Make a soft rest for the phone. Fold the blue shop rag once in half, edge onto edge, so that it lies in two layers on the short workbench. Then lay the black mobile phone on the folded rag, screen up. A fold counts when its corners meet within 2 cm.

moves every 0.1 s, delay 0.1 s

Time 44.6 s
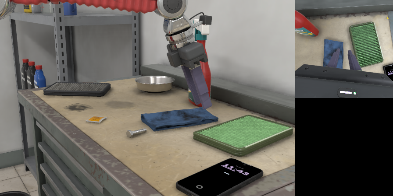C514 R536560470533594511532500405039

R478486458497494507540
R480487459497495507540
R481488464498495506540
R486491471498496504537
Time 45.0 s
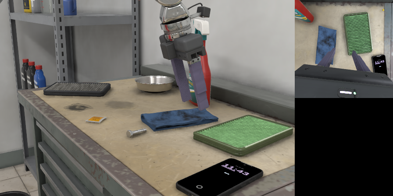C514 R528555453524597510540500408075

R490493481499498503500
R495497491499499502500
hold
R500499500
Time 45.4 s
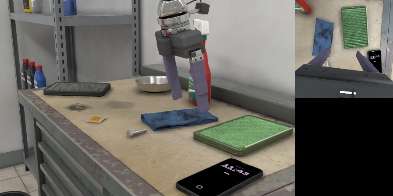C514 R524553447520597510543500410108

hold
hold
R501500488500498499500
R502501474501496499500
R503502457501494498500
